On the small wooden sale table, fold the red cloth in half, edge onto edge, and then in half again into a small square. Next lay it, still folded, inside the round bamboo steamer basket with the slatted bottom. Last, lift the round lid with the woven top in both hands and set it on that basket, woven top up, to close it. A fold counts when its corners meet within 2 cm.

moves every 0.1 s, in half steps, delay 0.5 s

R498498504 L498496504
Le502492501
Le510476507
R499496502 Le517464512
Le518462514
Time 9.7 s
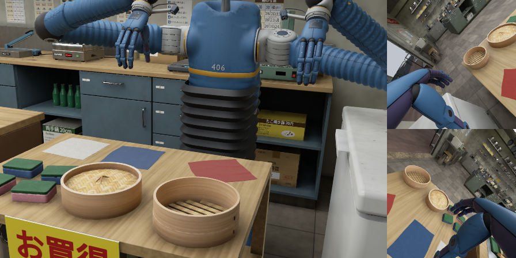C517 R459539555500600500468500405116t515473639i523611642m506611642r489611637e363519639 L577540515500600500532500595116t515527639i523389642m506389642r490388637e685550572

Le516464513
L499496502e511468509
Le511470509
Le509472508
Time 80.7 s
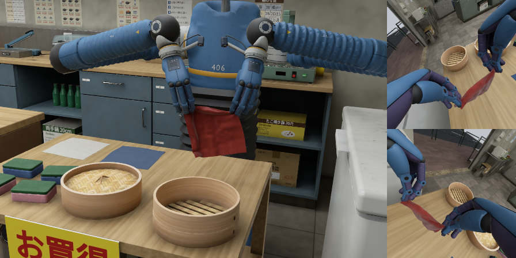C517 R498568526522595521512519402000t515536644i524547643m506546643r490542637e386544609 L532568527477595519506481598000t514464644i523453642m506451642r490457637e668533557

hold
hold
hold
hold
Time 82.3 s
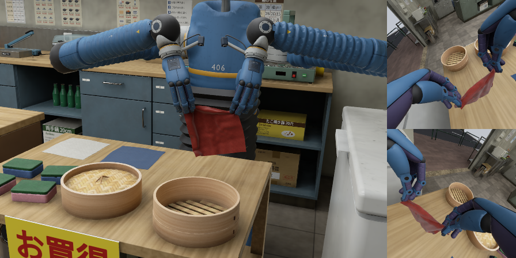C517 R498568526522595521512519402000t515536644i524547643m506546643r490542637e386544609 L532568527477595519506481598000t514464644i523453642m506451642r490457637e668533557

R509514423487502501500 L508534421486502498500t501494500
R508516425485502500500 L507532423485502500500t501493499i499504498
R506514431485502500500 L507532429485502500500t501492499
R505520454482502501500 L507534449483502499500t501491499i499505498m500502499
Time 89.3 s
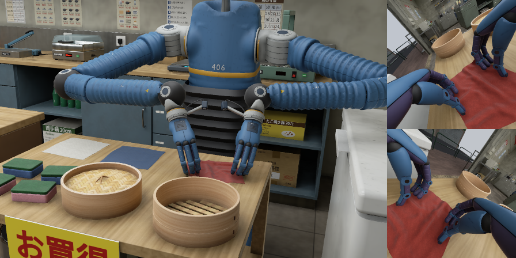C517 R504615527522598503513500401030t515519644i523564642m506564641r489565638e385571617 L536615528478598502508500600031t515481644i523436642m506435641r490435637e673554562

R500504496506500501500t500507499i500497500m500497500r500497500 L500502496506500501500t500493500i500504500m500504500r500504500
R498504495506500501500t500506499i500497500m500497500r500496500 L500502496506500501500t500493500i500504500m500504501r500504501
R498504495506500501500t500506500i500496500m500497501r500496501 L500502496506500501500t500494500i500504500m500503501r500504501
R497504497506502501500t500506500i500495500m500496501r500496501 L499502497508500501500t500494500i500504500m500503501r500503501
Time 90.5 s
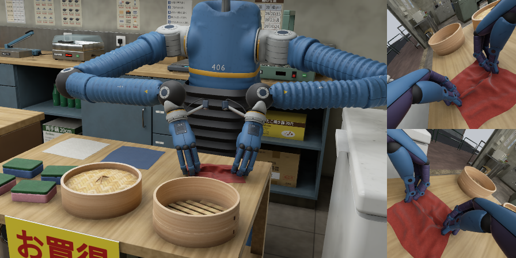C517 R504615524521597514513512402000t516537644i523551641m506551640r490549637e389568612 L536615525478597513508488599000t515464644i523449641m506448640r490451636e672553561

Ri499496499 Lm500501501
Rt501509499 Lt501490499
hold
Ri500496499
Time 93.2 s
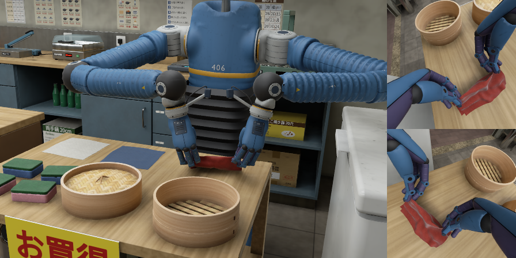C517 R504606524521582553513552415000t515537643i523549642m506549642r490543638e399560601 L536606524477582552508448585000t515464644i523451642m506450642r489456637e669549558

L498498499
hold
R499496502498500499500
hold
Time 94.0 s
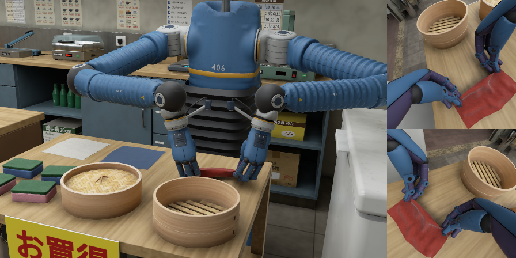C517 R504612514520584550513548413000t515537643i523549642m506549642r490543638e404562598 L537612515477585548508453588000t515464644i523451642m506450642r489456637e667551557

Rt500496500m500502500r500507500 Li500498500
hold
Rt500498500i500501500m500501500 Lt500502500i500499500
Rt500496500i500503500m500503500r500503500 Lt500504500i500497500m500497500r500497500
hold
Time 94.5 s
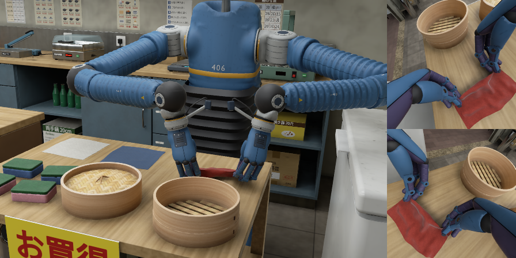C517 R504612514521584549513548413000t515536644i523549642m506549642r490545638e404562598 L537612515477585548508453588000t515465644i523451642m506450642r489454637e667551557

hold
Lt500502500
Rt500496500i500503500m500503500r500502500 Lt500504500i500498500m500498500r500498500
L497496501
Rt500496500i500502500r500502500 Li500498500
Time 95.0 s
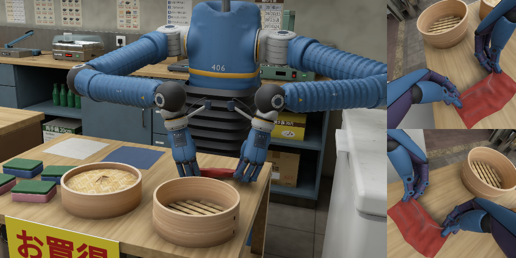C517 R504612514521584549513548413005t515532644i523552642m506552642r490553638e404562598 L537612515477585548508453588005t515468644i523448642m506448642r489447637e667551557

R498498499 L500496500
R499496493497500501500t500496500i500502500m500502500r500503500 L500496496t500503500i500497500m500498500r500497500
R499494487t500498500i500501500m500501500r500501500 L499494487497500501500t500502500i500499500m500499500r500499500
R500492480496500500500t500496500i500503500m500503500r500503500 L500492480496500500500t500504500i500497500m500496500r500497500
R498486480492500499500t500498500i500501500m500501500r500501500 L501488478492502499500t500502500i500499500m500499500r500499500
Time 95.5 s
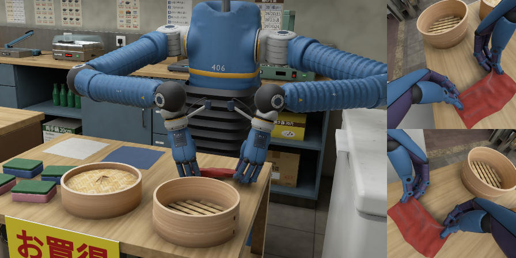C517 R504612514521584549513548413013t515529644i523557642m506557642r490556638e404562598 L537612515477585548508453588013t515472644i523444642m506444642r489443637e666551557

R487458490480500500500t500495500i500504500m500504500r500504500 L499474487485510500500t500505500i500496500m500496500r500496500
R470432509470500500500t500498500i500501500m500501500r500501500e453474528 L496460498478520501500t500502500i500499500m500499500r500499500
R453428534467494501500t500495500i500504500m500504500r500504500e429472548 L496456509475526502500t500505500i500496500m500496500r500496500
R440440553471490501500t500493500i500506500m500506500r500506500e422482560 L494460513476528500500t500502500i500499500m500499500r500499500
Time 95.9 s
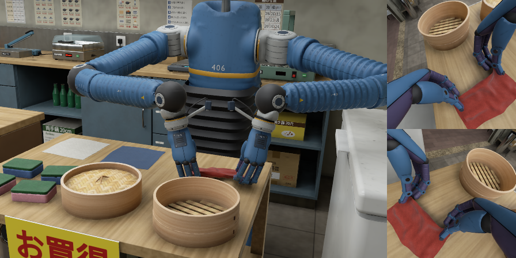C517 R504612512520585548513547413017t515526644i523558642m506558642r490559638e405562598 L537612513477585547508453588016t515474644i523442642m506443642r489442637e666551557

R431454564477486503500t500492500i500507500m500507500r500508500e421490568 L493470512480528500500t500505500i500496500m500496500r500495500
R424456570478484506500i500505500r500505500e418488578 L489476510482530501500t500504500i500496500m500496500
R422458575480484507500e423488582 L486486513487532501500i500497500
R421458577482484505500e425486588 L483494514489534500500
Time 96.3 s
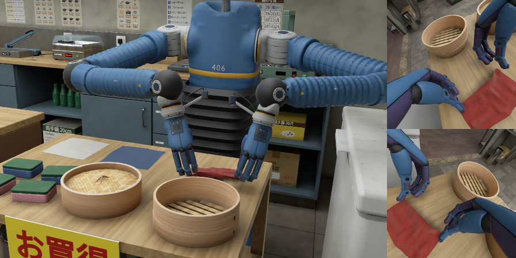C517 R500603510520592534513532406024t515522644i523561642m506561642r490562638e400559600 L537607510481590539517464592023t515477644i523439642m506439642r489439638e667549557

R423460578482484505500e427486593 L482500516491536501500
R421458577481484505500 L482502516491536501500
R421458577481482505500 L482500516492536499500
R419460576482482507500 L480500515492536499500m499501500e485498489
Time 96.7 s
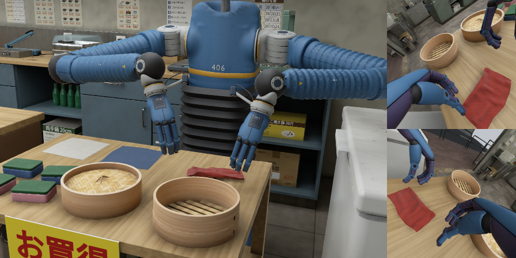C517 R485594522514597518522515404039t515514644i523568642m506568642r490569638e382555615 L536602511488595528537478590033t515483644i523434642m507435642r489434638e669547558

R421460577482484507500 L480500515491536501500
R428462571482486505500e451480614 L481500518493536501500
R454474546490490502500 L481500518494536499500
R482490516497496501500 L482502516492534499500
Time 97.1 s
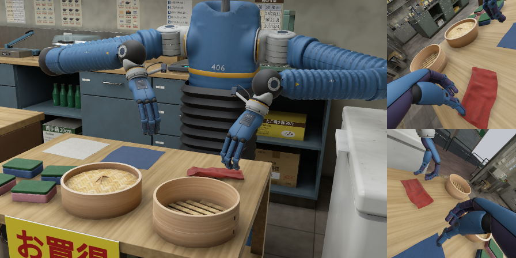C517 R468586538509599505533502406040t515514644i523569642m506568642r490569638e366551635 L532602514495597524559484579034t515483644i523434642m507434642r489433638e668547557

L483504514492534499500
R503498499 L485502515491536501500t500499500r500501500
L484500517491536501500i500501500
L483500519492536499500
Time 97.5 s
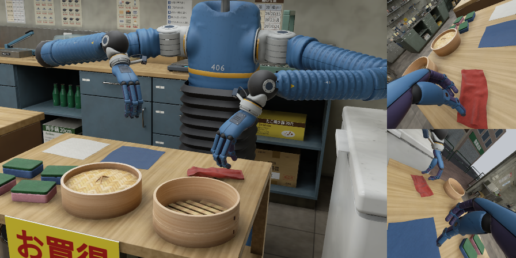C517 R452578552504600492544491410040t515514644i523569642m506568642r490569638e354548660 L528603517501598519578487561034t515483644i523434642m506435642r489433638e666547556

R499496502 L481500518492536499500
R499498502 L484500517494536499500e481502489
L484502517493536501500e481502489
L485500515491532501500
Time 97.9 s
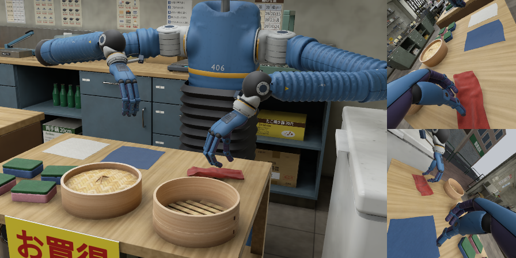C517 R451578552504600492544491411040t515514644i523569642m506568642r490569638e353547663 L525604519506599512591490540034t515483644i523434642m506435642r489434638e663548554

L491502511496520500500
L498496506
L501496503500502500500
hold
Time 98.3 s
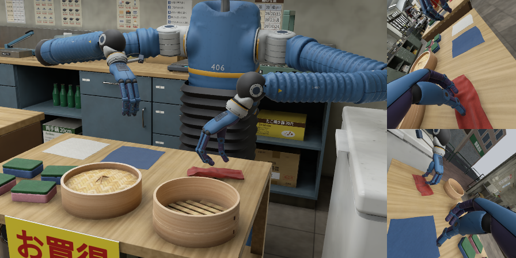C517 R451578552504600492544491411040t515514644i523569642m506568642r490569638e353547663 L521605522508600504598491515033t515482644i523435642m506435642r489434638e659549552

hold
L501518492501500503500t500501500i500499500m500499500r500499500
L503536484499500506500
L504538486
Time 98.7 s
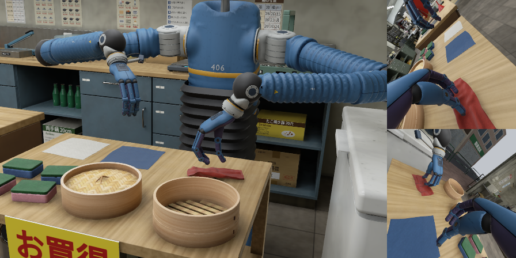C517 R451578552504600492544491411040t515514644i523569642m506568642r490569638e353547663 L520605524508600500600492503033t515482644i523435642m506435642r489434638e657549551

L502528494
L500520500499502502500
L501516503
L501508503500500500500
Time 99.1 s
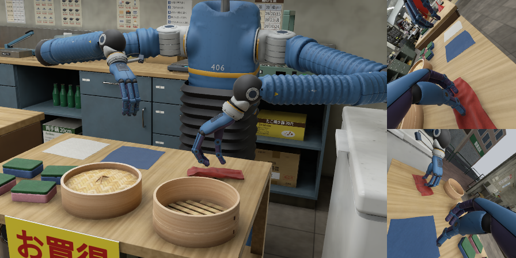C517 R451578552504600492544491411040t515514644i523569642m506568642r490569638e353547663 L519608523507600500600493502033t515483644i523435642m506434642r489434638e657550551

Lt500498500i500501500m500502500r500502500
L497502501501500498500m501500500r500505500
L495502502500500496500t500493501i500502500m500501500r500505500
L495502502501500494500t500489501i500504499m500502499r500504500
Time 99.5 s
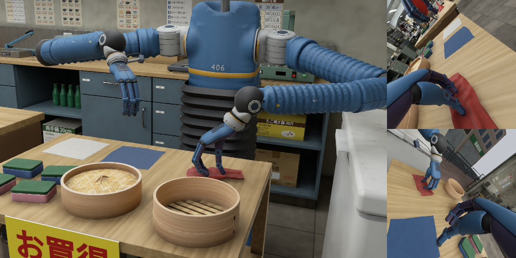C517 R451578552504600492544491411040t515514644i523569642m506568642r490569638e353547663 L520615521505600500600495502034t515483644i523434642m506434642r489433638e658554552

L495502502501500494500t501488500i499504499m500503499
L493502501501500494500i499504499r500502500
L493502501501500494500t501492500i500504500m500503500r500503500
L493502501501500494500t501492500i500504500m500504500r500504500
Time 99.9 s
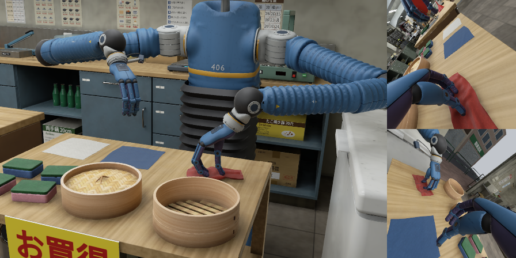C517 R451578552504600492544491411040t515514644i523569642m506568642r490569638e353547663 L519615521506600500600494502032t515482644i523436641m506435642r489437638e657555552

L495500502498500495500t500492500i500504500m500504500r500504500
L495502502498500495500t500492500i500504500m500504500r500504500
L492502503501500494500t500493500i500504500m500504500r500504500
L492502503501500494500t501493500i500503500r500504500e477492488
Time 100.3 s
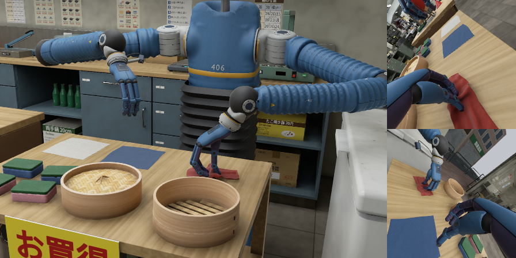C517 R451578552504600492544491411040t515514644i523569642m506568642r490569638e353547663 L518615521510599500599490502019t515473644i522441640m506438641r489440638e654554550

L495502502501500494500t501492499i500503499m500503500
L497500501500500496500r500503500
L497500503500500496500t501493499i500503500m500503500
Lt501493500i500504500m500503500r500503500
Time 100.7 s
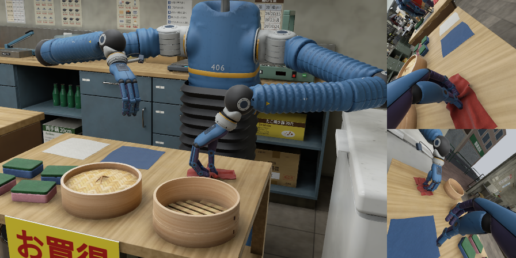C517 R451578552504600492544491411040t515514644i523569642m506568642r490569638e353547663 L516615521515599500599485502008t514468645i522447640m506444641r489446638e650553548

Lt501492500m500504500r500503500
Li499504500r500503500
Lt501491499i499504499
hold
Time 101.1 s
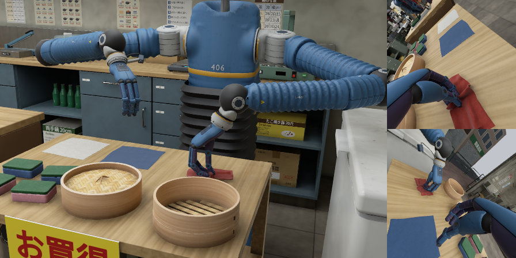C517 R451578552504600492544491411040t515514644i523569642m506568642r490569638e353547663 L516615521519598500598481502002t515465644i523449640m506447641r489450638e648551546

hold
L513480501501500494500t501490499i499504499m500503499
L521460502502500486500r500501500
L525448502501500483500i499505498
L525448502500500480500t501490499m500503499r500501500
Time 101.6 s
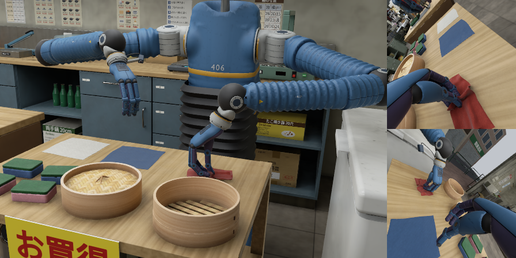C517 R451578552504600492544491411040t515514644i523569642m506568642r490569638e353547663 L515615521519598500598481502001t515466644i522450641m506449641r489453638e647551546

L530450502501500478500i499506498
L534452502501500478500
L541456500501500478500
L545462502501500478500r500501500e499464497
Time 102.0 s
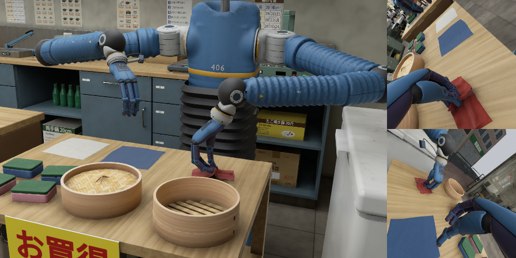C517 R451578552504600492544491411040t515514644i523569642m506568642r490569638e353547663 L518610521525597501597475502000t515465644i522450642m506450641r489454638e647549546

L533478503500500480500e487474494
L516500503499500482500
L493518501501500487500
L474530500501500494500
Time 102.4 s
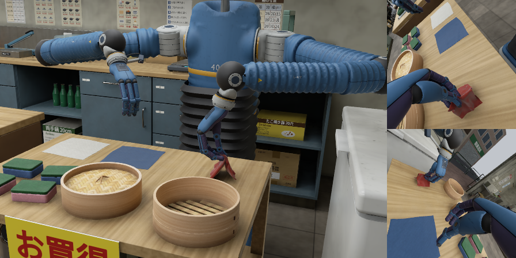C517 R451578552504600492544491411040t515514644i523569642m506568642r490569638e353547663 L526600521539592501592461502000t515465644i522450642m506450641r489454638e646542545

L459530500499500497500
L454524502
L449520502
L452518501e448510484
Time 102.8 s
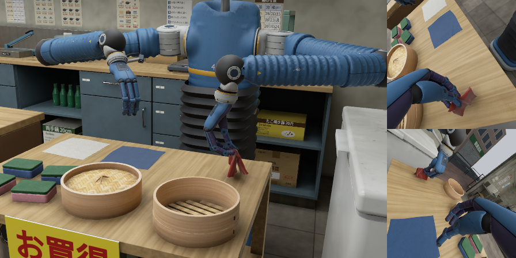C517 R451578552504600492544491411040t515514644i523569642m506568642r490569638e353546663 L532597522551586501586449502000t514465644i522450642m506450641r489455638e645536544

L452518501499500502500e454510486
L452516501e453514488
L454518502500500504500e456516490
L454516500
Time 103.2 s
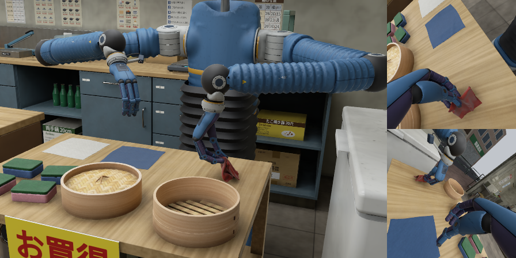C517 R451578552504600492544491411040t515514644i523569642m506568642r490569638e353547663 L523604521553585501585447502000t514465644i522450642m506450641r489455638e636539541

L454516500500500504500
L459514500
L475508502
L493502501499500502500
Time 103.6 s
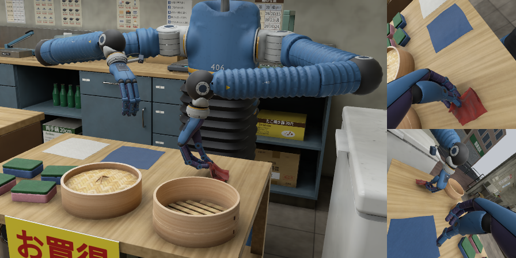C517 R451578552504600492544491411040t515514644i523569642m506568642r490569638e353547663 L512608521553585501585447502000t514465644i522450642m506450641r489455638e626541538

hold
hold
hold
hold
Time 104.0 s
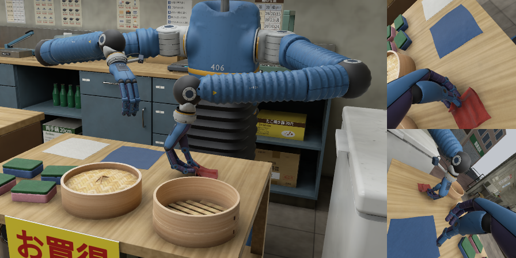C517 R451578552504600492544491411040t515514644i523569642m506568642r490569638e353547663 L503612521551586501586449502000t514465644i522450642m506450641r489455638e618544536

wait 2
Lt501491499r500499500
Lt501496500i500502499m500501500r500497500
Lt500503500i500498500m500498500r500492500
L502496501t500506500i500496500m500496500r500491500
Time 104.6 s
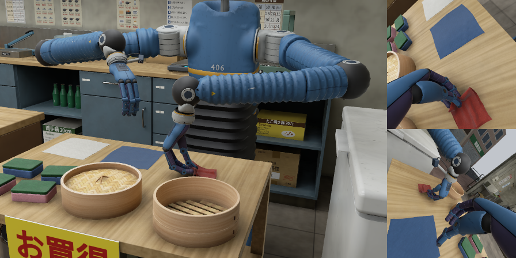C517 R451578552504600492544491411040t515514644i523569642m506568642r490569638e353547663 L502612521550586501586450502000t514465644i522450642m506450641r489455638e617544536

Lt500507500i500495500m500495500
Li501497501m500497501
Lt500503500
hold
Lt500504501i500498500m500498500r500497500
Lt500503500
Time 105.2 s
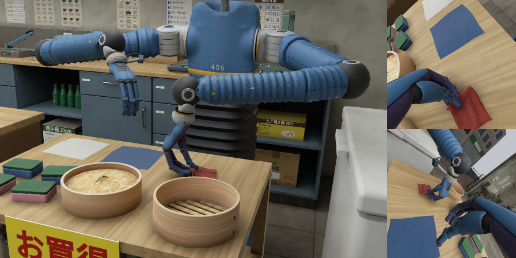C517 R451578552504600492544491411040t515514644i523569642m506568642r490569638e353547663 L502612521550587501586450502005t515468644i523447642m506447642r489447638e617544536

hold
Lt500501500
L497496501499500502500t500502500i500498500m500498500r500498500
L488494502500500504500
L482490501501500509500t500503500i500498500m500498500r500498500
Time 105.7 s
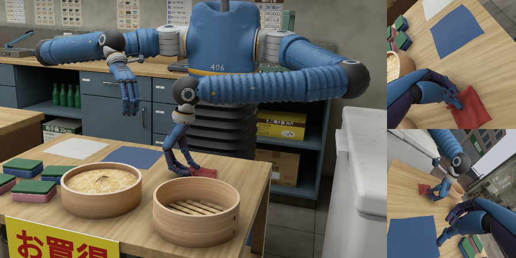C517 R451578552504600492544491411040t515514644i523569642m506568642r490569638e353547663 L502612521550587501586450502013t515472644i523444643m506444642r489444638e617544536

L480486500498500514500i500498500m500498500r500498500
L488482502499500522500t500503500m500498500
L499476502499500528500
L509474499498500534500i500499500m500499500r500499500
L511474500499500537500e564524519
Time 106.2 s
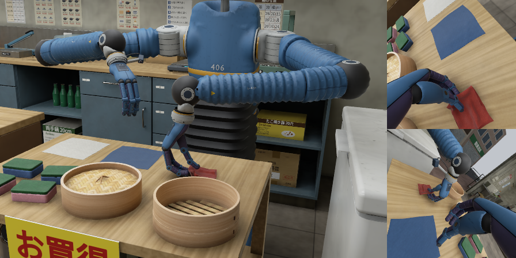C517 R451578552504600492544491411040t515514644i523569642m506568642r490569638e353547663 L501612521549587501587451502018t515475644i523442643m506442642r489441638e616544536

L511480500501500529500e552516516
L506488501e523510508
L501496503500500504500
hold
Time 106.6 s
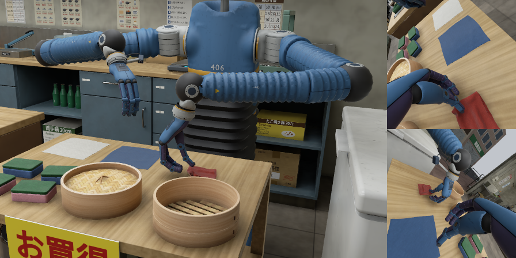C517 R451578552504600492544491411040t515514644i523569642m506568642r490569638e353547663 L497609521536593501593464502023t515477644i523440643m506439642r489439638e621547537

hold
hold
hold
L511514505501508503500
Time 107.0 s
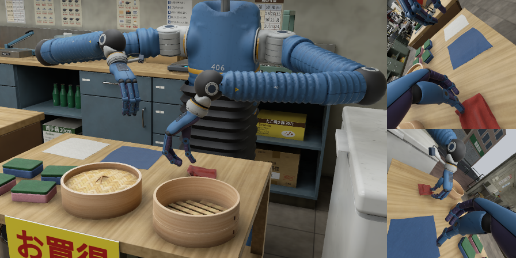C517 R451578553504600492544491411040t515514644i523569642m506568642r490569638e353547664 L498606521518598500598482502024t515478644i523439643m506439642r489438638e632549540

L519530506499514506500
L517532505499510506500
L508524501
L504518502500502500500
L502516501t500498500i500503500m500502500r501502500
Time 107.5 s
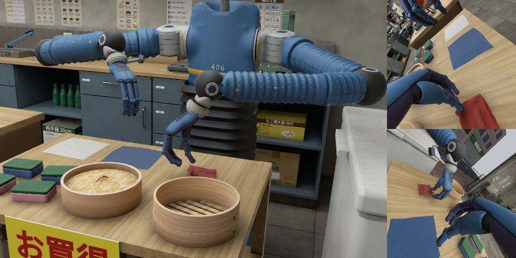C517 R451578552504600492544491411040t515514644i523569642m506568642r490569638e353547663 L498606521517599500598483502024t515478644i523439643m506439642r489438638e632550540

L504508502t500497500i499503499m500501499r501505500
L506502501t501493500i499505498m500503499r500507500
L508500501499500497500t501489500i499505498m500503499r500506500
L506498501t500493500i500503499
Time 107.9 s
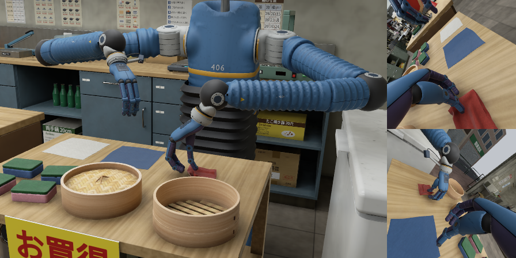C517 R451578552504600492544491411040t515514644i523569642m506568642r490569638e353547664 L500612522514599499599486496024t515478644i523439643m506439642r489438638e635554542

L506498502501500498500t500491500i500504499m500504499r500503500
L506498501501500498500t500493500i500504500m500504500r500503500
L506498501t501493500i500504500r500503500
L506498501499500497500t501493500i499504500m500503500r500503500
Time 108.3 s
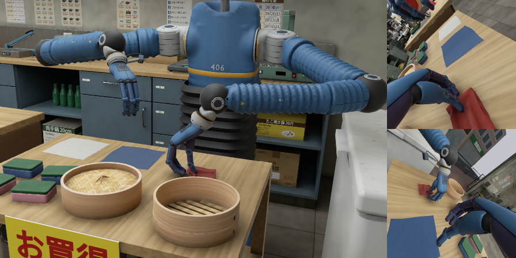C517 R451578552504600492544491411040t515514644i523569642m506568642r490569638e353547663 L500615522514599499599486495018t515475644i523443641m506441642r490443638e636555542

Lt501494499i499504499m500503499r500503500
L504500502t500494499m500503499
L504500502i500504499m500503500r500502500
L506496502501500498500t501493499i500505499m500503499r500502500
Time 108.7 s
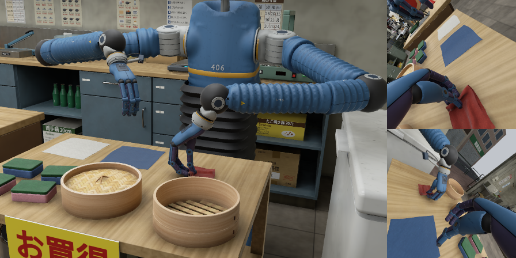C517 R451578552504600492544491411040t515514644i523569642m506568642r490569638e353547663 L501615522516599499599484495005t515467644i523447640m506445641r490448638e636555542

L513480501500500489500t501493499m500504499e488478493
L520460500498500480500t501492499i499505499r500502500
L522442499497500477500i499506499m499504500r500502500
L523440501499500478500t501491499r500502500
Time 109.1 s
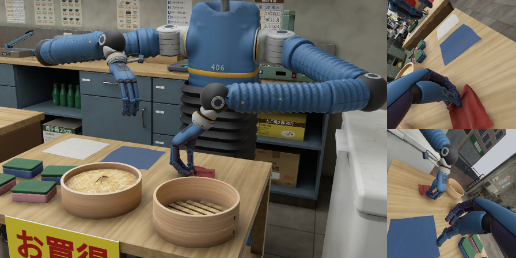C517 R451578552504600492544491411040t515514644i523569642m506568642r490569638e353547663 L502615522517598499598483495001t515465644i522449641m506447641r490451638e636555542

L522436501499500482500i499506498m500504499r500502500
L522432501500500485500t501490499i499506498
L522428501499500487500m500504499r500502500e487456494
L520432500500500489500i499506498e491458496
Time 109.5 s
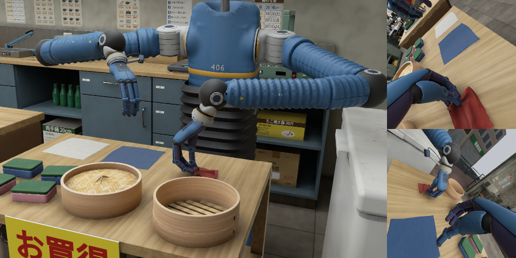C517 R451578552504600492544491411040t515514644i523569642m506568642r490569638e353547663 L505611521524597498597475495000t515463644i523451641m506450641r490454638e634550541

L513454501501500494500
Lt501489499i498506497
hold
hold
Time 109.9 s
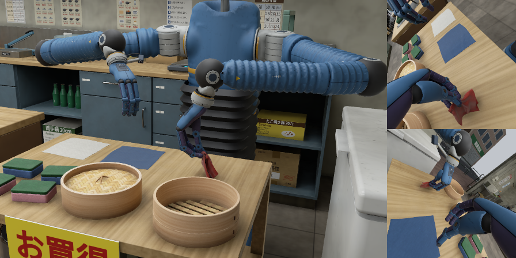C517 R451578552504600492544491411040t515514644i523569642m506568642r490569638e353547663 L510598521537593498593463495000t515464643i523452642m506451642r490456638e632541540

hold
hold
hold
hold
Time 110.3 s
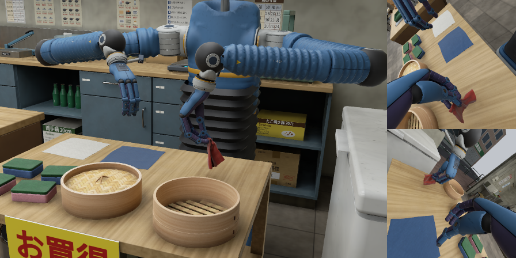C517 R451578553504600492544491411040t515514644i523569642m506568642r490569638e353547664 L513589521542591498591458495000t515464643i523452642m506451642r490457638e632535539

hold
hold
hold
hold
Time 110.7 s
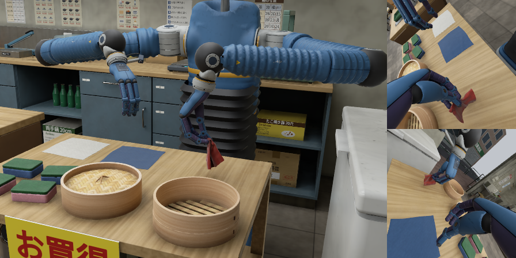C517 R451578552504600492544491411040t515514644i523569642m506568642r490569638e353546663 L513589521542591498591458495000t515464643i523452642m506451642r490457638e632535539

hold
L513470464
L526446430
L531440413499500502500
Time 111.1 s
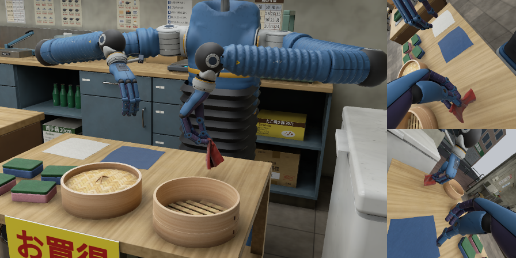C517 R451578552504600492544491411040t515514644i523569642m506568642r490569638e353546663 L513589521542591498591458495000t515464643i523452642m506451642r490457638e632535539

L533452409499500502500e500484500
L534466406e494488498
L534480401499500502500e490496498
L535490400e485504495
L535492398e477502492
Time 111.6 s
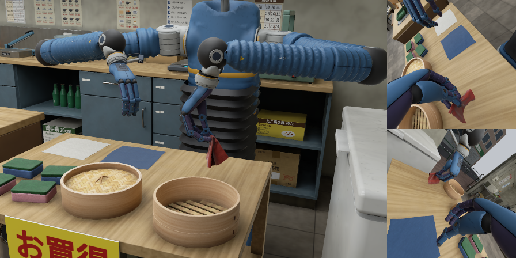C517 R451578552504600492544491411040t515514644i523569642m506568642r490569638e353546663 L515584514542591498591458495000t515464643i523452642m506451642r490457638e632533539

L537500398e472508490
L536496396497500501500e467504490
L536492396e461500490
L534496401499500502500e453502488
